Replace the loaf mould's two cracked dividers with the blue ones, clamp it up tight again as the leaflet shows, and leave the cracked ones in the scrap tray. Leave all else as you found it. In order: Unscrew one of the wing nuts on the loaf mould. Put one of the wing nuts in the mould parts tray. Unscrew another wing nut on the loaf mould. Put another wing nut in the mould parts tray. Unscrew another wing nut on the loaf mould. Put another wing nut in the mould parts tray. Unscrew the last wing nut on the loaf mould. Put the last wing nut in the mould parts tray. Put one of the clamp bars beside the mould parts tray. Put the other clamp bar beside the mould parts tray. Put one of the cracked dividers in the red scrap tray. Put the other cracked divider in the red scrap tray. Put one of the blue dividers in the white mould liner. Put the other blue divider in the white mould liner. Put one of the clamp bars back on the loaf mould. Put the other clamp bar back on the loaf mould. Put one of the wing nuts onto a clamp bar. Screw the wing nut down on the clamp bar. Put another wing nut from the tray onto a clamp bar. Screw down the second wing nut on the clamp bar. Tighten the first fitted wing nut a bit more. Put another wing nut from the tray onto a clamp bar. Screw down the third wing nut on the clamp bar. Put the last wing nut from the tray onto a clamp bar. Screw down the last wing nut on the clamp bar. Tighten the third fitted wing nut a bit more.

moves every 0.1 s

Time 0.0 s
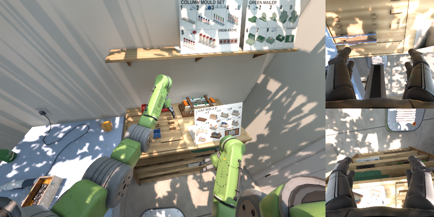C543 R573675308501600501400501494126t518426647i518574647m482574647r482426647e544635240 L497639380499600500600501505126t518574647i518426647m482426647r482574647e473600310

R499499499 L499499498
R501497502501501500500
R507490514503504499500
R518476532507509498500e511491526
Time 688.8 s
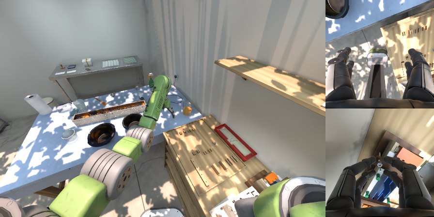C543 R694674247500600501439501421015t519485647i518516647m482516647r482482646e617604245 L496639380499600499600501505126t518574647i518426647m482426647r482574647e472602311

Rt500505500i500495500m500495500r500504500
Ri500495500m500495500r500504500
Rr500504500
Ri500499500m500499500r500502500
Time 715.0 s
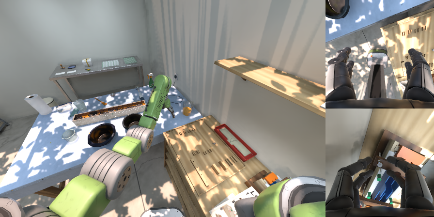C543 R694676248500600501438501422033t518475646i518525647m482524646r482476646e617606245 L496639380499600499600501505126t518574647i518426647m482426647r482574647e472602311

R499498498500494499500
hold
R499499499500500500500
hold
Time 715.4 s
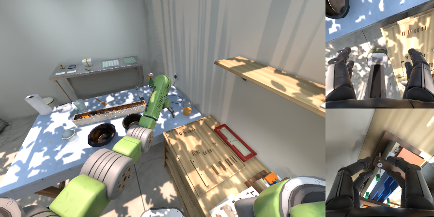C543 R694676247500600501439501421033t518475646i518525647m482524646r482476646e617606245 L496639380499600499600501505126t518574647i518426647m482426647r482574647e472602311

hold
R498499499t500504500i500495500m500496500r500504500
hold
Rt500504500i500495500m500496500r500504500
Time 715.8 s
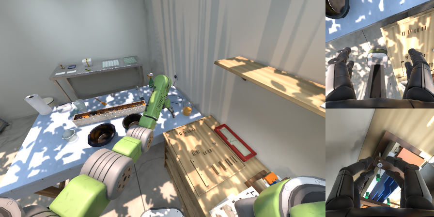C543 R694676247500600501439501421026t518479646i518521647m482521646r482479646e617606245 L496639380499600499600501505126t518574647i518426647m482426647r482574647e472602311

Rt500504500i500495500m500496500r500504500
Rt500504500i500495500m500496500r500504500
Rt500504500i500495500m500496500r500504500
Rt500504500i500495500m500496500r500504500
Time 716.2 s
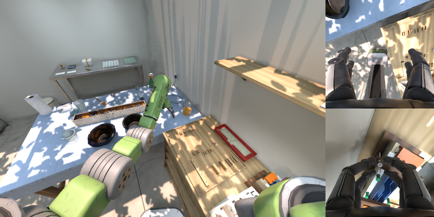C543 R694676247500600501439501421016t518484646i518515647m482517646r482483646e617606245 L496639380499600499600501505126t518574647i518426647m482426647r482574647e472602311

Rt500504500i500495500m500496500r500504500
Rt500504500i500495500m500496500r500504500
Rt500504500m500496500r500504500
Rt500504500m500496500r500504500
